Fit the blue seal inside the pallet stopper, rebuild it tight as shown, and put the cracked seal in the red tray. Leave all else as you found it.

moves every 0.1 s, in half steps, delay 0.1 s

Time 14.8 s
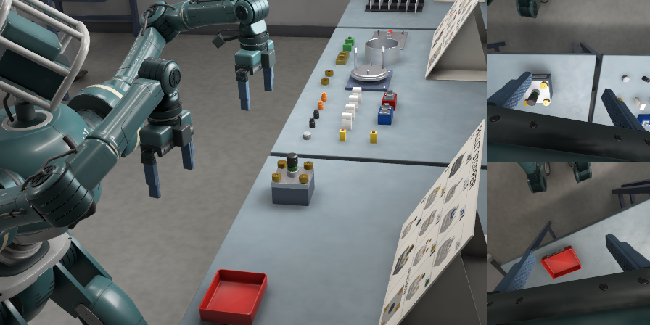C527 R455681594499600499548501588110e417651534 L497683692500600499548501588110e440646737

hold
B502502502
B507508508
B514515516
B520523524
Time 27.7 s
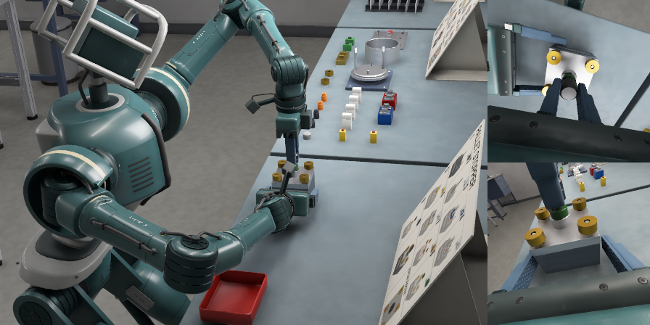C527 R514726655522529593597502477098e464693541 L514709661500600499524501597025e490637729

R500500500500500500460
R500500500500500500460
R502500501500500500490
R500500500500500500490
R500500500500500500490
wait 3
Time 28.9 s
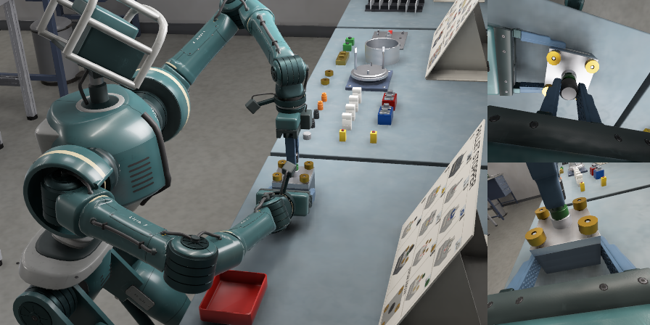C527 R514726655522529593597502477084e465693541 L514709661500600499524501597025e490637729

L500492500
L500490500
L498488499
L498490499
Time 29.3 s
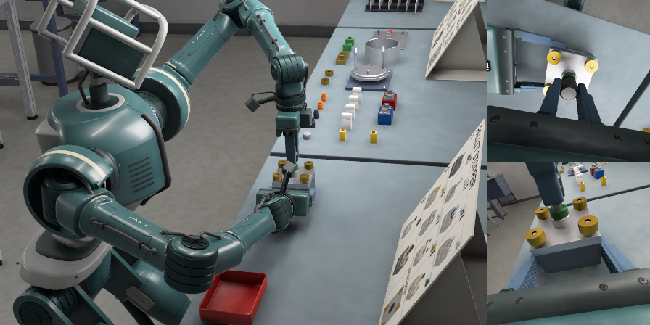C527 R514726655522529593597502477084e465693541 L514707661500600499524501597025e490637729

L500494500
hold
L500498500
hold
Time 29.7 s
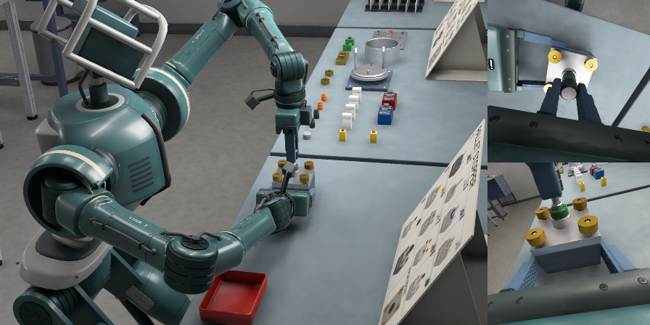C527 R514726655522529593597502477084e465693541 L514707661500600499524501597025e490637729

hold
R500500500
hold
hold
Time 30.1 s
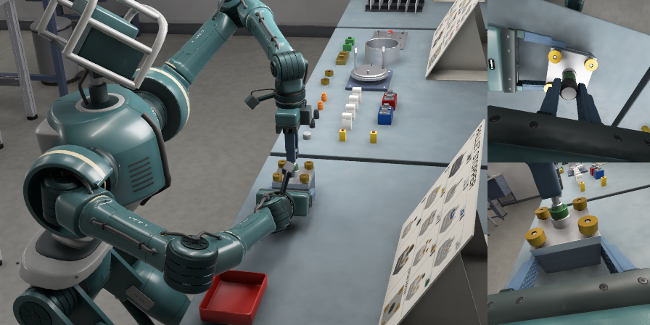C527 R514726655522529593597502477084e465693541 L514706661500600499524501597025e490637729

L500492500
L498482504
L495474513
L494474526500498500500
L488486546e481514546
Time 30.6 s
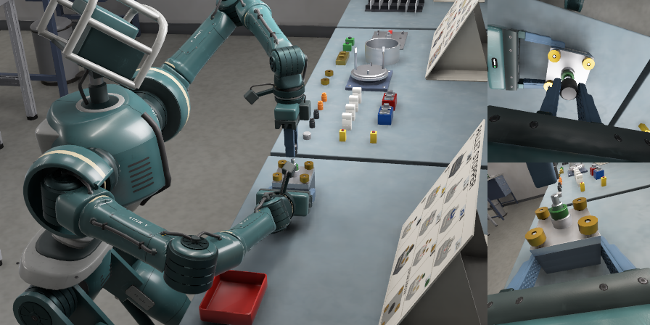C527 R514726655522529593597502477084e465693541 L514702663500600499524501597025e487636732

L485502562
L486510567
L486510567
L486510567
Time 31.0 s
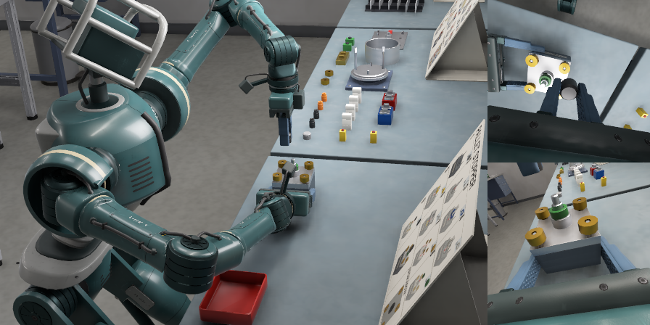C527 R514726655522529593597502477084e465693541 L511703676500600499524501597025e481642746

L485512564
L485524551
L490540538
L495552522
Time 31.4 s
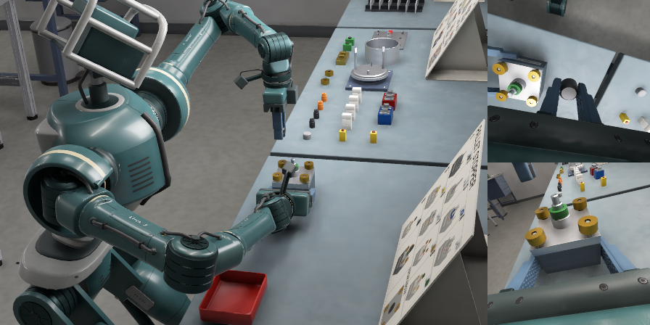C527 R514726655522529593597502477084e465693541 L508707689500600499524501597025e475651756

L498556508e506528510
L502558501
L503558499
L501556498
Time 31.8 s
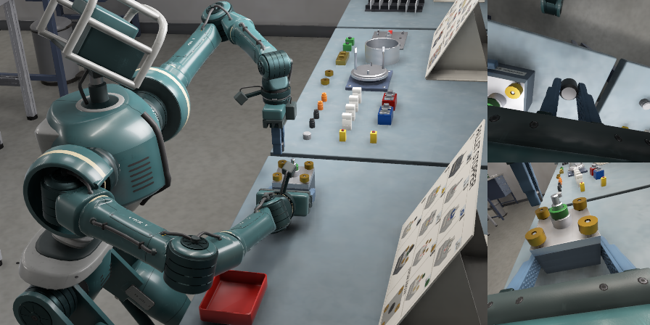C527 R514726655522529593597502477084e465693541 L508720691500600499524501597025e477656757

L499550497
L500536500
L499522502
L499514502
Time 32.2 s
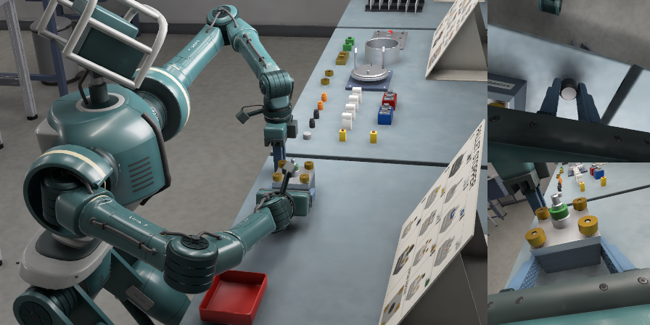C527 R514726655522529593597502477084e465693541 L508729690500600499524501597025e479657757

L500508500
L500504500
hold
hold
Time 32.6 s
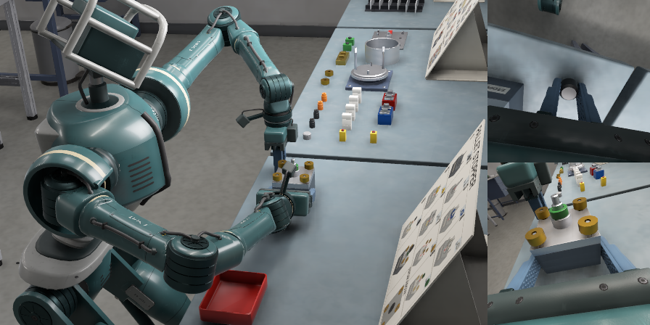C527 R514726655522529593597502477084e465693541 L508731691500600499524501597025e479658757

hold
L500498500500500500514
L500498500500500500512
hold
hold
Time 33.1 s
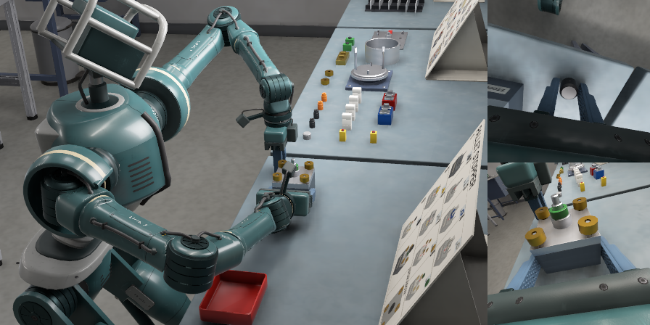C527 R514726655522529593597502477084e465693541 L508731691500600499524501597037e479658757

hold
hold
L500488500
L499472502
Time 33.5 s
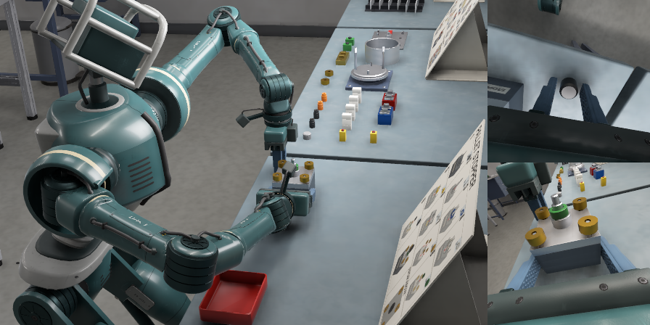C527 R514726655522529593597502477084e465693541 L508731691500600499524501597037e479657757

L499452502
L500440500e488492505
L500436500
L500438500
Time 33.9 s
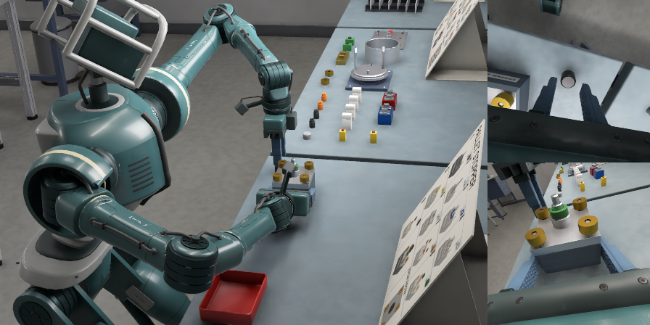C527 R514726655522529593597502477084e465693541 L507719691500600499524501597037e476655758

L502438496
L504440488
L507454468
L511470447
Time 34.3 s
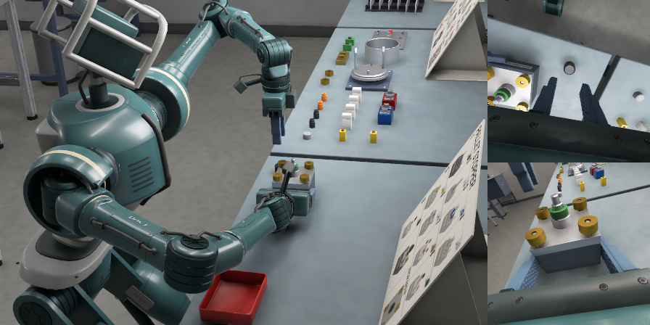C527 R514726655522529593597502477084e465693541 L508706689500600499524501597037e476648754

L514484433
L516492429e538464438
L516496428
L515500431
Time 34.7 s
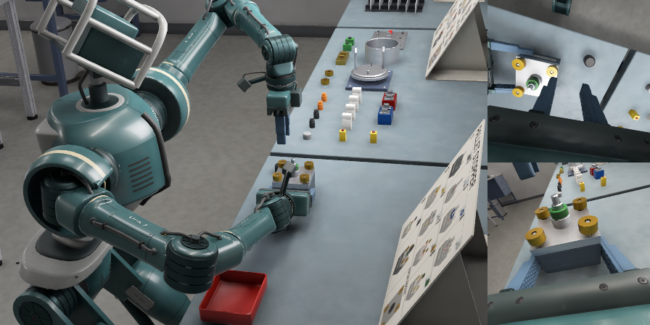C527 R514726655522529593597502477084e465693541 L511703674500600500524500597037e484639740

L514506437
L514514451
L510522471
L505528487
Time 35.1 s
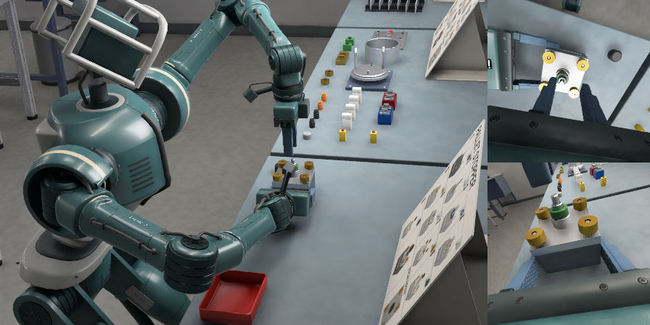C527 R514726655522529593597502477084e465693541 L514705662500600499524500597037e489636730

L500532496
L498532499
L500524500
L500518500
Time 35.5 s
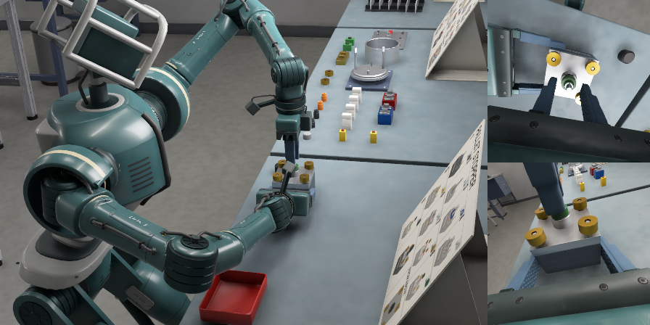C527 R514726655522529593597502477084e465693541 L514712661500600499524501597037e491638729

hold
hold
hold
L500500500500500500463
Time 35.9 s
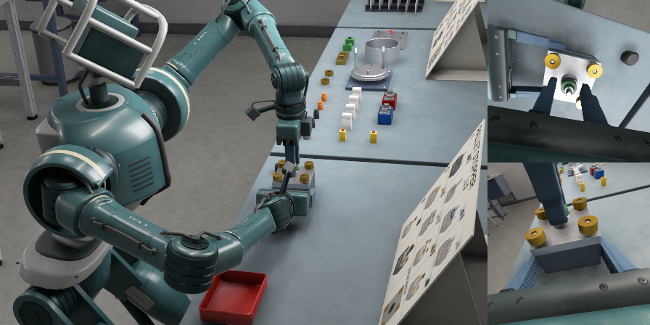C527 R514726655522529593597502477084e465693541 L514713661500600499524501597037e491638729

hold
hold
hold
hold
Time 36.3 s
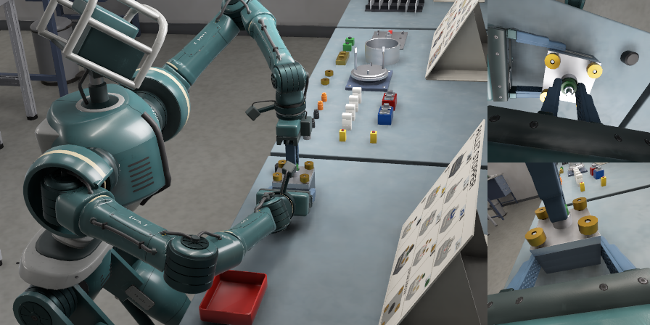C527 R514726655522529593597502477084e465693541 L514713661500600499524501597023e492638729

hold
hold
hold
L500494500
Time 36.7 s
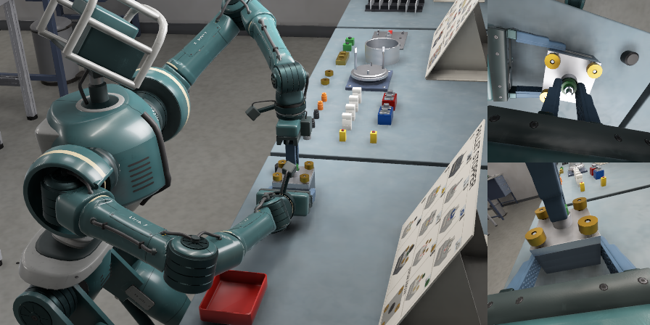C527 R514726655522529593597502477084e465693541 L514713661500600499524501597023e492638729

L502488501
L502480501
L500474500
L498468499
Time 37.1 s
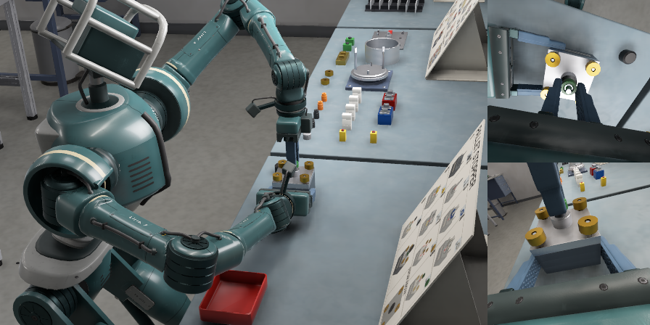C527 R514726655522529593597502477084e465693541 L514710661500600499524501597023e490637729

L499464502
L501468516e490502520
L503474535
L506488555
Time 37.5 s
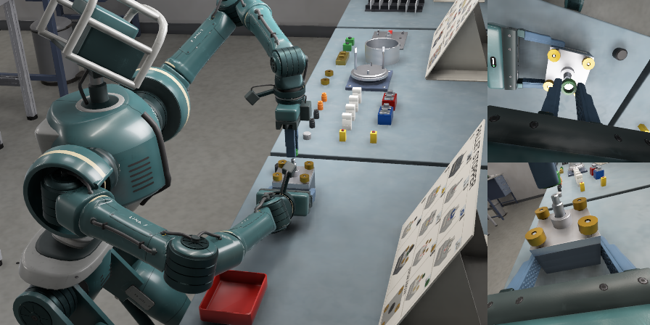C527 R514726655522529593597502477084e465693541 L515703663500600499524501597023e488637733

L510500570
L511508575
L510512574
L508518569
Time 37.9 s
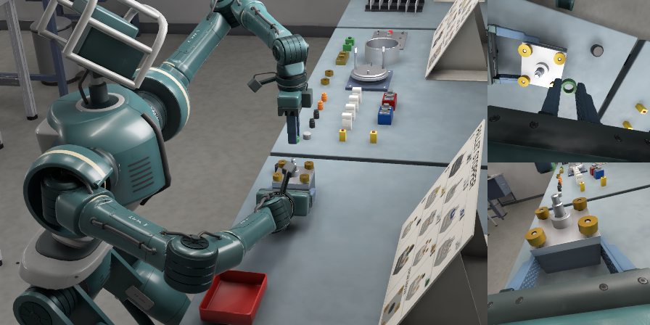C527 R514726655522529593597502477084e465693541 L517703678500600499524501597023e482643746

L508526560
L505542534
L502558510e508528511
L500564500
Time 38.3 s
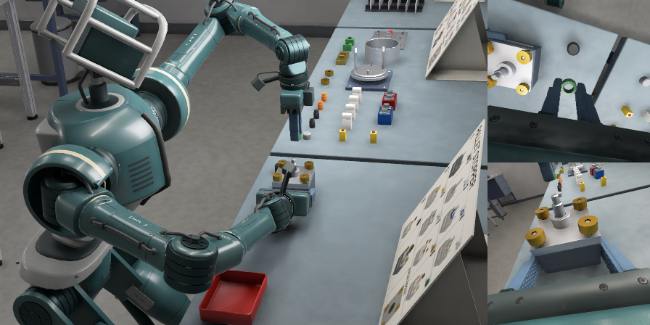C527 R514726655522529593597502477084e465693541 L518711689500600499524501597023e480650752

L499564497
L499562497
L500558500
L500542500
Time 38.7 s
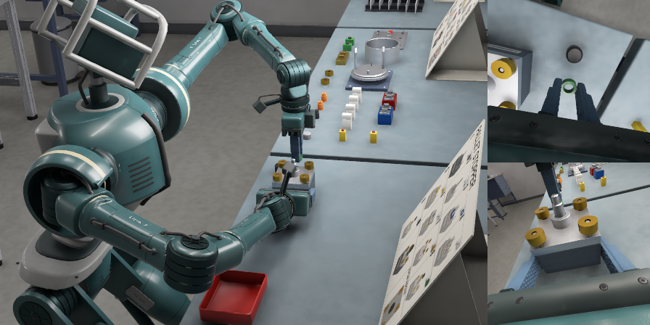C527 R514726655522529593597502477084e465693541 L518725688500600499524501597023e483654752

L501524498
L500514500
L500508500
L500504500
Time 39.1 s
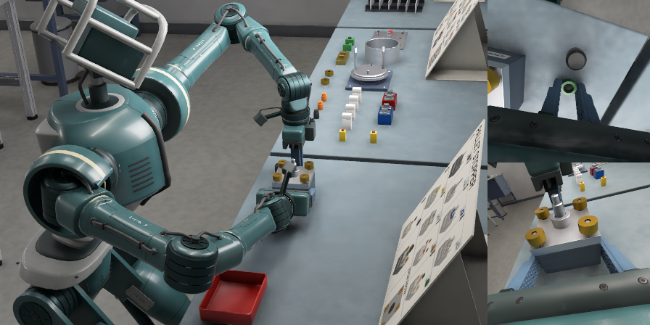C527 R514726655522529593597502477084e465693541 L518730688500600499524501597023e484654751

hold
hold
hold
L500498500500500500515
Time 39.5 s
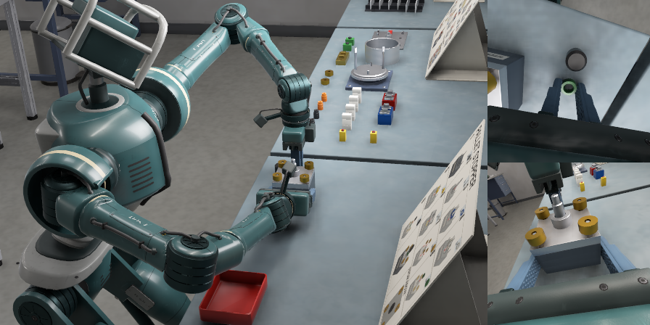C527 R514726655522529593597502477084e465693541 L518731688500600499524501597023e484655751

L500498500500500500508
hold
hold
hold
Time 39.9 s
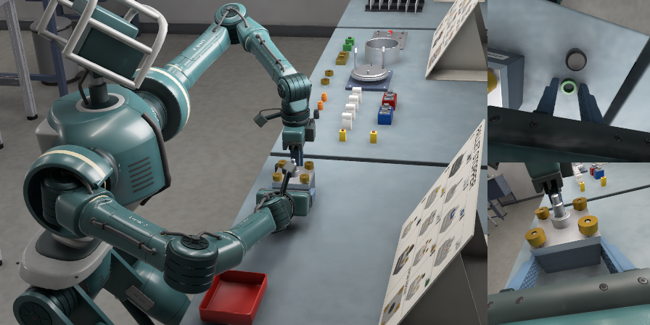C527 R514726655522529593597502477084e465693541 L518730688500600499524501597031e484654751

hold
L498490499
L498480499
L500468500
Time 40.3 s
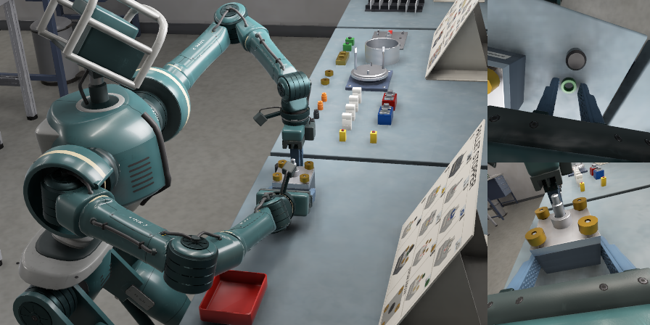C527 R514726655522529593597502477084e465693541 L518728688500600499524501597031e484654751

L500460500500508500500
L500458500500538500500
L502462501500568500500e495504506
L502466501500584500500
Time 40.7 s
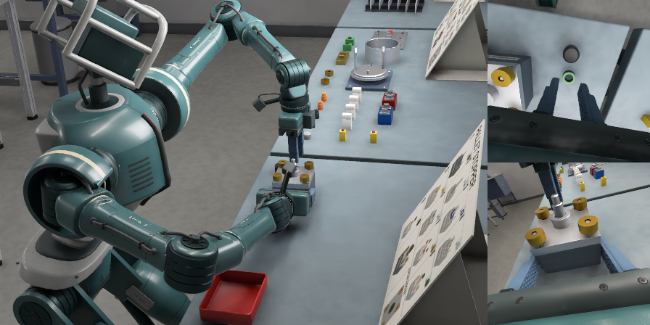C527 R514726655522529593597502477084e465693541 L518719689500600499549501587031e482653752

L500470500500592500500
L499468497500592500500
L499470497502592501500
L497472496502594501500e504504500
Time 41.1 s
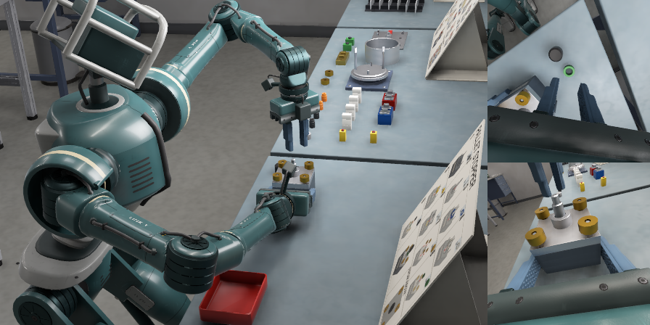C527 R514726655522529593597502477084e465693541 L519712688499600499594501535031e481652753

L496478494500594500500
L495488488500594500500
L493496483500594500500
L489500477500594500500
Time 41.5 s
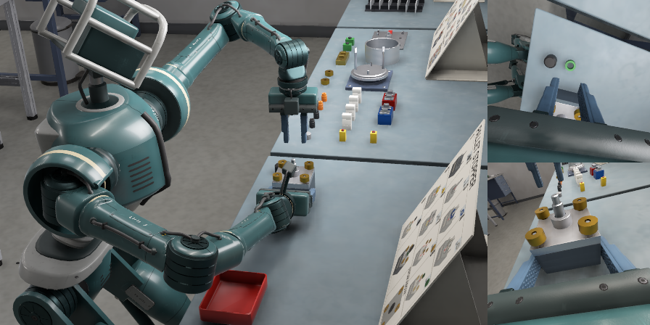C527 R514726655522529593597502477084e465693541 L518709685499600500593501464031e483653752

L488498476500592500500e514502489
L487498478500592500500
L488500478500592500500
L489502477500594500500
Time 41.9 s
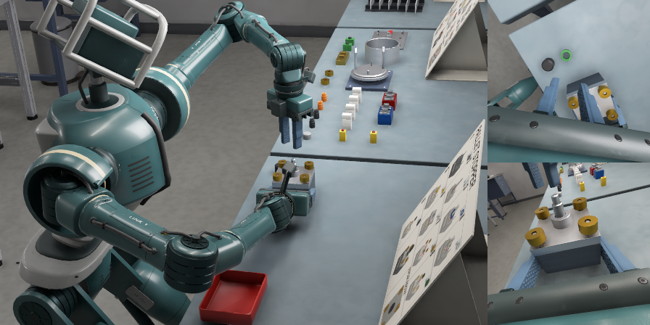C527 R514726655522529593597502477084e465693541 L516709680499600501548501412031e486653749

L489502477500594500500e515504488
L490500479500592500500
L490500479500592500500e507490486
L489500477500594500500
